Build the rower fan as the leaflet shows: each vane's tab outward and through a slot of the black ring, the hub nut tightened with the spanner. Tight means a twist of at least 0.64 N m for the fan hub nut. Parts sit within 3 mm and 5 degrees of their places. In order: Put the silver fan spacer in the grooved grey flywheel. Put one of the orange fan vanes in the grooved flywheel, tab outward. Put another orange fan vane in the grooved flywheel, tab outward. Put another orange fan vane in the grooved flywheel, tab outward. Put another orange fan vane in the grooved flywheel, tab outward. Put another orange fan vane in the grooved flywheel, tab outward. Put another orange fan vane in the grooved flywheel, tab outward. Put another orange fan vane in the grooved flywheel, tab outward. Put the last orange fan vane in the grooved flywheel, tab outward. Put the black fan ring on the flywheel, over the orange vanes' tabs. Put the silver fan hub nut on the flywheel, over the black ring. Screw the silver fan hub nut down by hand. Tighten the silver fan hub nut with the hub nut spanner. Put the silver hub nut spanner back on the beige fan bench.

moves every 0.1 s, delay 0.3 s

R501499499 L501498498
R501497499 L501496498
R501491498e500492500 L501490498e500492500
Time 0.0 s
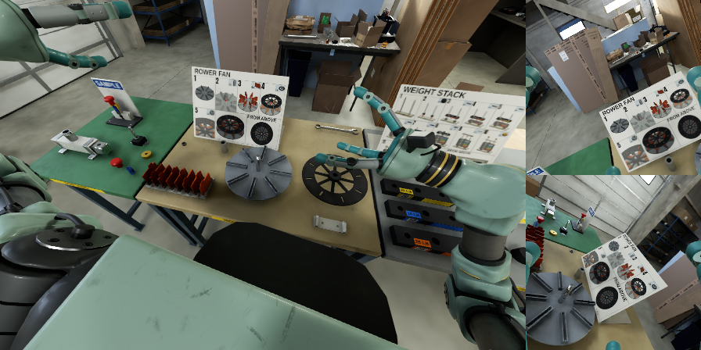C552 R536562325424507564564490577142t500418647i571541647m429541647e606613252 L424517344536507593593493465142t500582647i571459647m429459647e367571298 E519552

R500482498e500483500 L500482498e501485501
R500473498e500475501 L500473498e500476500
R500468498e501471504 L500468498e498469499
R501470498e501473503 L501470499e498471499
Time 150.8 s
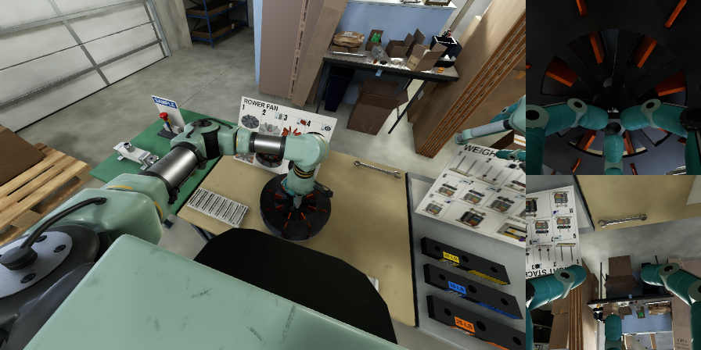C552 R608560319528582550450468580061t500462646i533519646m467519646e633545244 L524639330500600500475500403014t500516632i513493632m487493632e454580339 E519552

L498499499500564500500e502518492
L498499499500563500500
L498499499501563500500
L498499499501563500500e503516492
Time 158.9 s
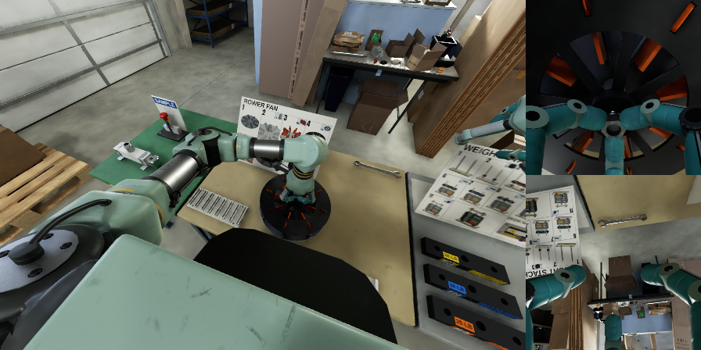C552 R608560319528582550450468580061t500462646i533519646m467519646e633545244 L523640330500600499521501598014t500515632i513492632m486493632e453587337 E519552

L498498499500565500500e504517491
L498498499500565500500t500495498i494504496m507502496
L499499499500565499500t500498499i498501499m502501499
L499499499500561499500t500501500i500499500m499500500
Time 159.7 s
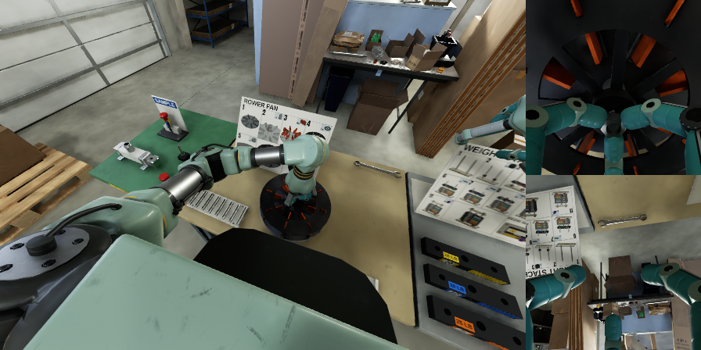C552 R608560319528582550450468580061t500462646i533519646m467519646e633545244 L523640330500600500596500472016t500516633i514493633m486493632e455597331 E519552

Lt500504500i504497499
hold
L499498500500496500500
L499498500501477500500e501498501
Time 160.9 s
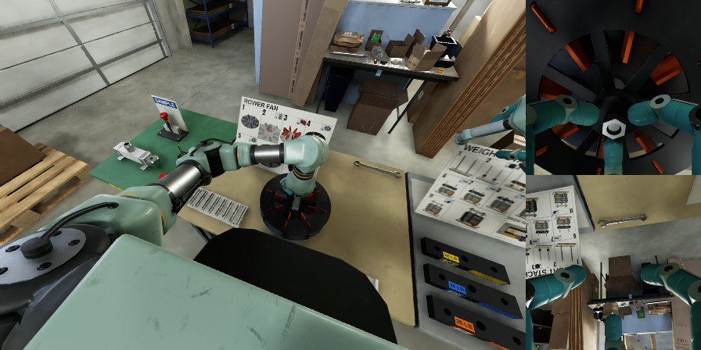C552 R608560319528582550450468580061t500462646i533519646m467519646e633545244 L523640330500600500591500540030t500523633i520489632m480489632e454593334 E519552

L498498500500435500500e500487505
L499498500500435500500
L499499499500435500500
L499498499500435500500
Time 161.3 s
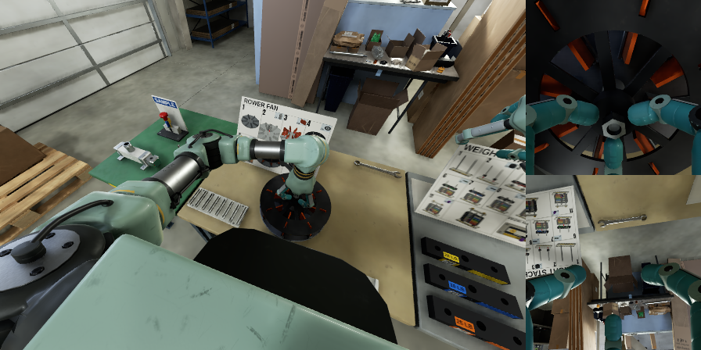C552 R609560319528582550450468580061t500462646i533519646m467519646e633544244 L523640330500600500532500595030t500523633i520489632m480489632e454587337 E519552

L499499499500435500500e500488504
L499498500500435499500
L499499499500435500500
L499498499500435500500
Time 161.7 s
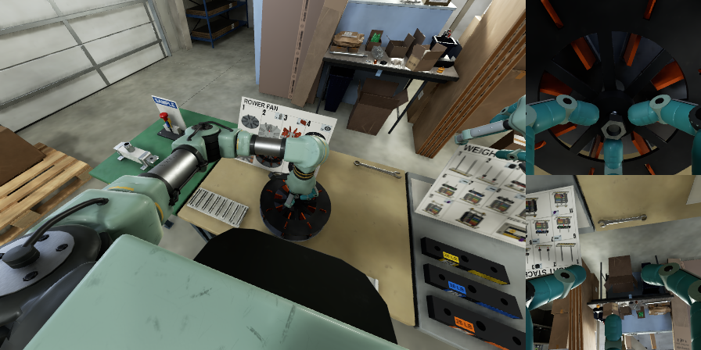C552 R608560319528582550450468580061t500462646i533519646m467519646e634545244 L523640330499600500451500587030t500523633i520489632m480489632e454581339 E519552

L499499499500435500500e502489503
L499498500500435499500
L498498499500435499500
L498498499500435500500
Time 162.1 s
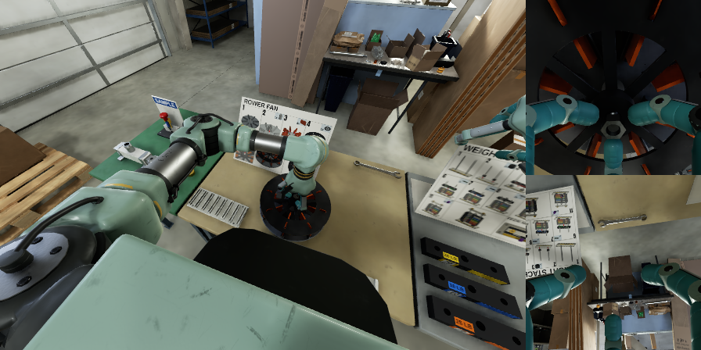C552 R608561319528582550450468580061t500462646i533519646m467519646e634545244 L523640330500600500403500523030t500523633i520489632m480489632e454576341 E519552

L498499499500435500500e503489502
L499499499500435500500
L499498499500435499500t500494500i496501500m503502500
L499498499500435500500i496502500m504502500
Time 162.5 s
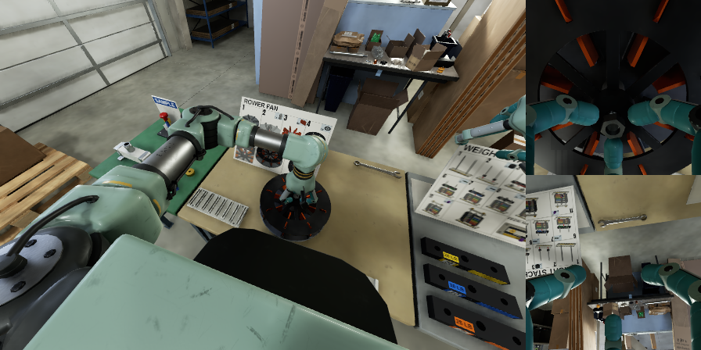C552 R609560319528582550450468580061t500462646i533519646m467519646e634545244 L523640330500600500418500443030t500523633i520489632m480489632e454571342 E519552

L499498500500439500500t500494500i496502500e505490501
L499499499500458500500t500496500i496502500m504502500
L499499499500480499500t500497500i496502500m504502500
Lt500497500i496502500m504502500
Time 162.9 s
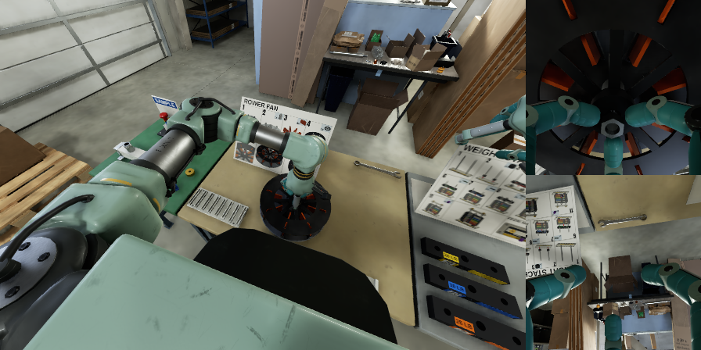C552 R608560319528582550450468580061t500462646i533519646m467519646e634545244 L523640330500600500486500401025t500519633i518489632m482490632e456566343 E519552

Lt500501500i496503500m500500501
L498499500500500500500t500499498i497502498m502502498
L498499500500504500500t500496496i494503495m506504495
L498499499500523500500
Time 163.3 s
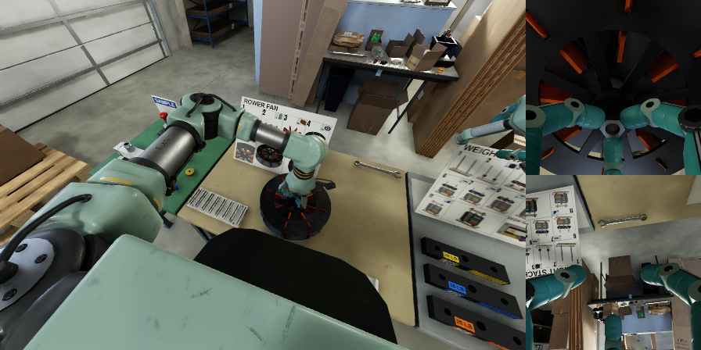C552 R608560319528582550450468580061t500462646i533519646m467519646e633545244 L523640330500600500524500403017t500516633i514492633m486492633e456564343 E519552

L499499499500545500500
L499498499500560500500t500496498m505502497
L498498499500564500500
L498498499500565500500i494504496m506503496e498516497
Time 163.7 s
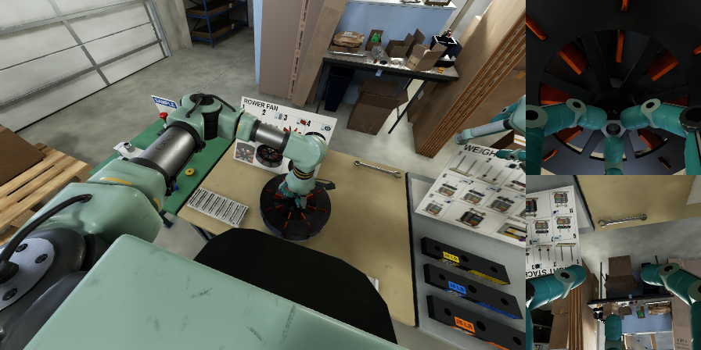C552 R608560319528582550450468580061t500462646i533519646m467519646e633545244 L523640330500600500515500401015t500515632i513492632m486493632e456565343 E519552

L498498499501565500500t500495497i494505495m507503495
L499499499501565500500i493505495m508504495
L499498499500565500500t500495497
L499498499500566500500i493505495e499517496
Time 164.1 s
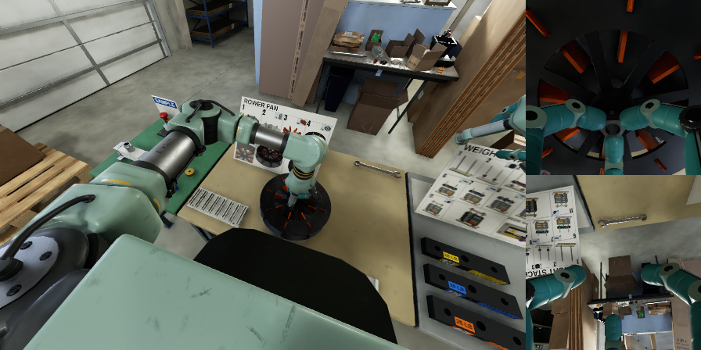C552 R608560319528582550450468580061t500462646i533519646m467519646e633545244 L523640330500600500441500419015t500515632i513492632m486493632e455569342 E519552

L499498499500566500500
L499498499500565500500
L499498499500565500500
L498498499500565500500e499516495
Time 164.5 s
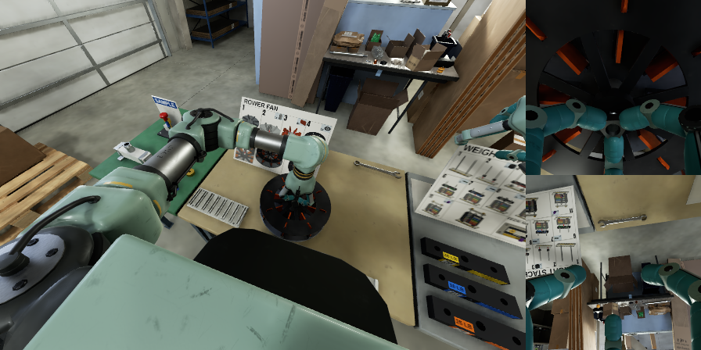C552 R608561319528582550450468580061t500462646i533519646m467519646e633545244 L523640330500600500401500490014t500515632i513492631m487493632e454574341 E519552

L498499499500565499500
L498499499500565500500
L498499499500565500500
L498498499501565500500e502515494
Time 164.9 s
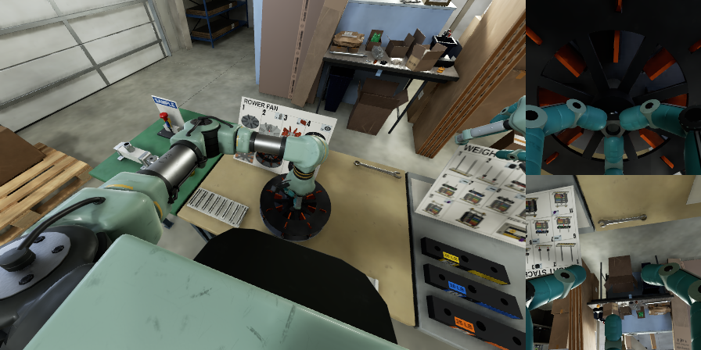C552 R608560319528582550450468580061t500462646i533519646m467519646e633545244 L523640330500600500426500567014t500515632i513492631m487493632e454579339 E519552

L498499499500565499500
L498499499500566500500
L498499499500566500500e503516493
L498499499501565500500
